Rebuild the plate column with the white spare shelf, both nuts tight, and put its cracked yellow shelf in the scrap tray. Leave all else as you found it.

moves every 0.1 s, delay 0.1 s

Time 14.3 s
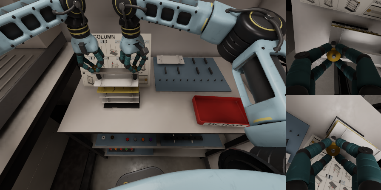C552 R492580348501600500411501453006t519490631i519511631m481510631r481489631e561534318 L451580348500600500600500509005t518511631i519490631m481490631r481511631e413534282

R500502498500507501500i500496500m500495500r500505500 L500501499500507500500t500498500i500503499m500503499r500497499
R500501499500465500500i500496500m500500499r500504500 L500501499500465500500t500492497i500510495m500509495r500490495e502496500
R501501499500439500500t500502499i500499500m500498499r500502499 L501501499500439500500t500488495i500516491m500514491r500484491
R501500499500429500500t500507497i500492496m500491495r500509495 L501500498501429500500t500487494i500518490m500517490r500483490
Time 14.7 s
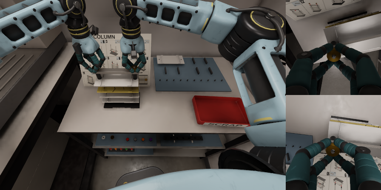C552 R492580348500600500402500479004t519488631i519508631m481507632r481492632e562534318 L451581348500600500598500481001t519510631i519493631m481494631r481507631e413535282

R500500498500426500500t500511495i500485492m500483492r500516491 L500499498501426500500m500516491r500485492
R500499499500425500500t500512495i500481490m500480490r500520489 L501499499500425500500
R501499499500425500500m500482490 L500499499500425500500
R500499499500425500500 L500499499500424500500m500514492
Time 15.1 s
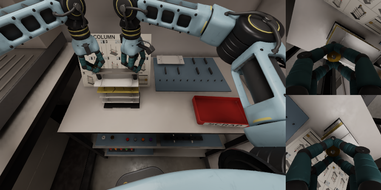C552 R492581348500600500445500416000t519495629i519504629m481502629r481496630e562536318 L451581348500600500583499555000t519506630i519495630m481497629r481503629e412533282

R500499500500425500500t499506497m500484491 L500499499500424500500
R500499500501425500500i500486492 L500499499500424500500
R500499499500424500500r500517491 L500499499500425500500e505493500
R500499499500424500500 L500499500500425500500
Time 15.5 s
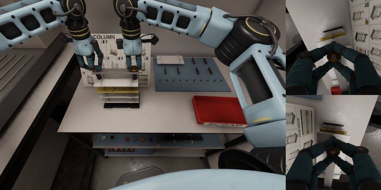C552 R492581348500600500524500403000t520497628i519504629m481502629r481496630e562538319 L451581348500600501516499599000t519506630i519495630m481497629r481503629e412532282

R500499499500424500500 L499499500500425500500
R499499500501425500500r500518490e499501500 L499499499500425500500
R499499500501425500500i500485492 L499499499500425500500
R499499499501425500500 L499499499500425500500
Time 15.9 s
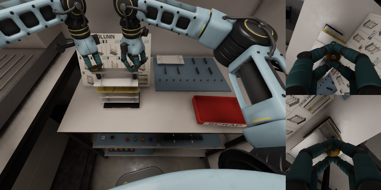C552 R492580348500600500587500451000t519497628i519504629m481502629r481495631e561539319 L451580348500600500439500579000t519506629i519495630m481497629r481503629e413529281

R499499499500425500500 L499499499500425500500
R499499499500425500500t499505498i500487493m500487493r500516491 L499498499500425500500t499492496i500514493m500513493r500489494
R499498499500425500500t499498500i500496497m500497497r500506496 L499498498500424500500t499498499i500505497m500503498r500498498
R499497499500449500500t499491503i500507501m500508501r500494500 L499497498500449500500t499506501i500495500m500493501r500508501
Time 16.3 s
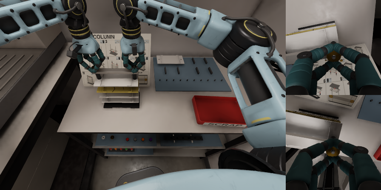C552 R492581348500600500595500530000t519497628i519504630m481502629r481496631e561539319 L451581348499600500400499509000t519506630i519495630m481497629r481503629e414527281

R499497499500492500500t499488503i500511502m500513502r500490501 L499497498500492500500t499508501i500491501m500489502r500511502
R499497498500535500500t499489503i500512502m500514502r500488501 L499497498500535499500t500508502i500490502m500487503r500513503
R499499499500561500500t499492502i500511502m500513502r500490501 L499498498500561499500t500507501i500492501m500489501r500511502e500504502
R500500499500572500500t500497500i500506500 L499500498500572500500t500502501i500496501m500494501
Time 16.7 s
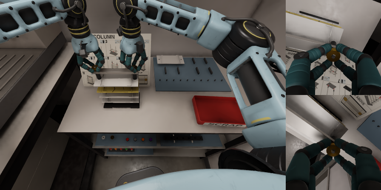C552 R492580348500600500583500556009t519487631i519512631m481511631r481488631e561539319 L451580348499600500402499481009t518513631i519488630m481489631r481511630e415526281

R500500499500574500500t500501500i500501500m500501500r500499500 L500500499500574500500i500499500m500499500r500501500
R501499498500575500500i500498500m500498500r500502500 L501500498500575500500t500498500i500501500m500502500r500498500
R501499498500575500500m500497500 L501499498500575500500
R500499498500575500500i500498500e499494499 L500499498500575500500
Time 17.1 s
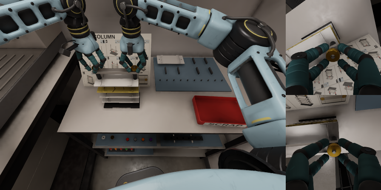C552 R492580348500600500598500481015t518485631i519516631m481517631r481484631e562539319 L451580348500600500417500556015t519515632i519484631m481484631r481517631e414528281

R500500499500575500500 L500500498500575500500i500501500
R500499499500575500500 L500500499500575500500
R500500499500575499500 L500500499501575500500
R500499498500575499500 L501500499501575500500
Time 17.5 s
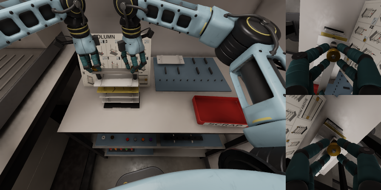C552 R492580348499600500561500421013t518486631i519515631m481515632r481485631e562537319 L451580348500600500474500597013t519514631i519485631m481485631r481515631e413530281

R500499498500575500500 L500499498501575500500
R500499499500575500500 L500499498500575500500
R501500499500576500500 L500499498500575500500
R501500499500576500500t500506500i500494500m500494500r500505500 L501500499500575500500t500494500i500505500m500505500r500495500e502503502
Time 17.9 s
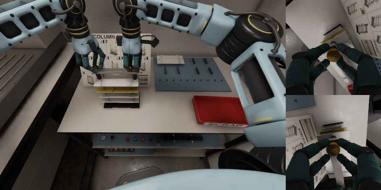C552 R492580348500600500474500403013t518486631i519515631m481515632r481485631e562536318 L451580348500600500562500579013t519514631i519485631m481485631r481515631e413532282

R501499499500575500500 L500500499500575500500
R500500499500575500500t500506500i500494500m500494500r500506500 L500500499500576500500t500494500i500505500m500505500r500495500
R500500498500575500500t500500499i500499500m500494500r500506500 L500501498500576500500t500494500i500505500m500505500r500495500
R500501499500551500500m500494500r500506500 L500501498500551500500t500499500i500505500m500505500r500495500
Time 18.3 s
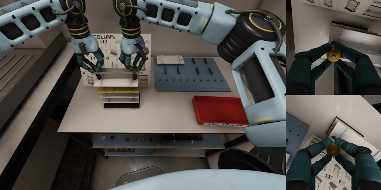C552 R492580348500600500412500453003t518490632i519510632m481510632r481490631e562535318 L451580348500600500600500509003t519509632i519490631m481489631r481511631e413533282

R500501499500507500500t500504498i500496498m500496498r500503498 L500501498500507500500i500501500m500505500r500499500
R500500498500465500500t500510497i500488495m500490494r500509495 L500500499500465500500t500496498i500506498m500505498r500494498
R500500498500439500500t500513496i500484493m500487492r500512493 L500500498500439500500t500490496i500513494m500511494r500487494
R500499498500429500500t500511495i500484492m500486492r500514492 L500500499500429500500t500485493i500519490m500518490r500481490
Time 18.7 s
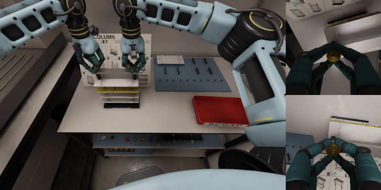C552 R492581348500600500402500480000t519492631i519508631m481506631r481493631e562534318 L451580348500600500598500480000t519507631i519492631m481493632r481508631e413534282

R500499499500426500500t500510495i500484492m500485492r500515492 L500500498501425500500i500519490m500518490r500481490
R500499499500425500500t499511495i500482491m500483491r500517491e499501500 L500499498501425500500i500519490r500482490
R500499499500424500500 L500499498500424500500t499488494e503493499
R500499499500424500500 L500499499500425500500r500486492
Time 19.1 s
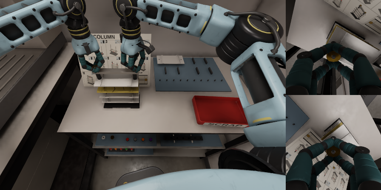C552 R492581348500600500437500423000t519495630i519506630m481506630r481494630e562536318 L451581348500600500588500547000t520504630i519493631m481497630r481503629e412533282

R500499499500425500500 L500499499500425500500
R500499499500425500500i500482490 L499499499500425500500
R500499499500425500500 L499499499500425500500
R500499499501425500500 L499499499500424500500
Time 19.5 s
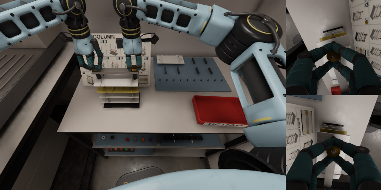C552 R492580348500600500524500403000t519495630i519506630m481505630r481494630e561536318 L451580348500600500516500599000t520504630i519493631m481497629r481503629e413531281

R500499499501425500500 L499499499500424500500
R500499499500425501500 L499499499500424500500
R500499499500424500500 L499499498500425500500
R500499499500424500500 L499499498500425500500
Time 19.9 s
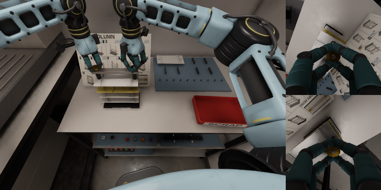C552 R492580348500600500587500451000t519495630i519506630m481505630r481494630e561538319 L451580348500600500438500579000t520504630i519493631m481497629r481503629e413529281

R500499499500425500500 L499499498500425500500e505492500
R499499499500425500500t500507496i500486492m500485492r500514492 L499499498500425500500t499490495i500517491m500513493r500488493
R499498499500425500500t500499499i500496497m500494497r500506497 L499498498500425500500t499498498i500507496m500503497r500498498
R499498499500437500500t500491501i500506500m500505500r500495500 L499498498500437500500t499507500i500497499m500493500r500508501
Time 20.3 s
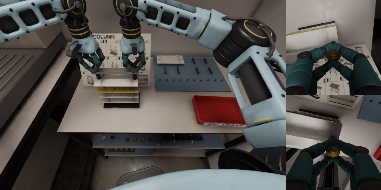C552 R492580348500600500598500521000t519497629i519504630m481505630r481494630e561539319 L451580348500600500402500519000t520504630i519493631m481497629r481503629e414527281

R499498498500459500500t499489502i500510502m500509501r500492501 L500498498500459500500t499510500i500493500m500489501r500512502
R499498498500480500500t499488502i500512502m500510501r500491501 Lt499510501i500492501m500488503r500513503
Rt499492502i500510502m500509501r500492501 L499499498500493500500t499508501i500493501m500490502r500512502
Rt500498501i500504501m500504501r500496501 Lt500503500i500497500m500496501r500506501
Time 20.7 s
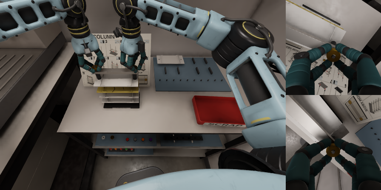C552 R492580348500600500565500576009t519487631i519512631m481512631r481488631e561540319 L451580348500600499410499456009t519513631i519488631m481488630r481511630e415525280

Rt500501500m500501500r500499500 Lt500500501m500499500r500501500
R501499499500504500500i500499500m500499500r500501500 L501500499500504500500t500498500i500501500m500502500r500498500
R501499499500523500500m500498500r500502500 L501499498500523500500
R500499499500545500500 L501499498500545500500m500501500
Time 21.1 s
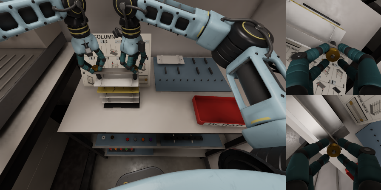C552 R492580348500600500564500577015t518485631i519516631m481516631r481484631e561540319 L451580348500600499411499454014t518516631i519485631m481484631r481517631e415526280

R500499499500563500500i500499500 L500499498500563500500
R500500499501571500500 L500499498500571500500
R500500499501574500500e500495499 L500500498500574500500
R501500498501575500500 L500500499500575500500
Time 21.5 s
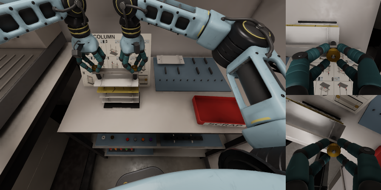C552 R492580348500600499595500531014t518485631i519515631m481514631r481485631e561539319 L451580348499600500400499509012t518514631i519486631m481485631r481515631e415527281

R501499498500575500500 L500500499500575500500
R500499498500575500500 L500499499500575500500
R500499499500575500500 L500499498500575500500
R500499499500575500500 L500499498500575499500e500504502
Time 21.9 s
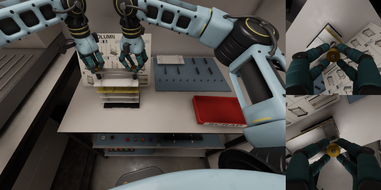C552 R492580348500600500588500452013t518485631i519515631m481514631r481486631e562538319 L451580348499600500438500579012t518514631i519486631m481485631r481515631e414530281

R500499499500575500500 L500500498500575500500
R500499498500575500500 L500500499500575500500
R500500498500575500500 L501500499501575500500
R500500498500575500500 L501499499500575500500
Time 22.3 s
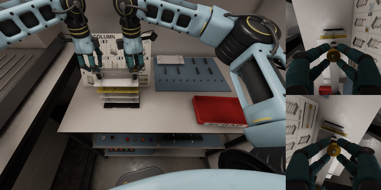C552 R492580348500600500524500403013t518485631i519515631m481514631r481486631e562537318 L451580348500600500515500599012t518514631i519486631m481485631r481515631e413531281

R501500499500575500500 L500499498500575500500
R501499499500575500500t500505500i500494500m500494500r500505500 L500500498500575500500t500495500i500505500m500505500r500495500
R501499499500575500500e498494499 L500500498500575499500
R500499499500575500500t500505500i500494500m500494500r500506500 L500500499500575499500t500495500i500505500m500505500r500495500
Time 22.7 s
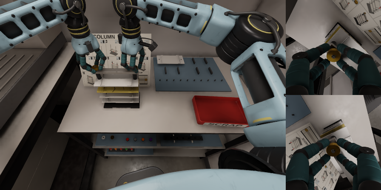C552 R492580348500600500455500411013t518485631i519515631m481514631r481486631e562536318 L451580348500600500576500564012t518514631i519486631m481485631r481515631e413533282

R500500499500575500500t500505500i500494500m500494500r500506500 L500500499500575500500t500495500i500505500m500505500r500495500
R500500499500568500500t500500499i500497500m500494500r500506500 L500501498500568500500t500499500i500505500m500505500r500494500
R500501499500530500500t500503499i500495498m500495498r500505498 L500500498500530500500t500501500i500501500m500505500r500497500
R500501499500486500500t500508496i500489494m500488493r500510494 L500500498500486500500t500496498i500508497m500506497r500493497
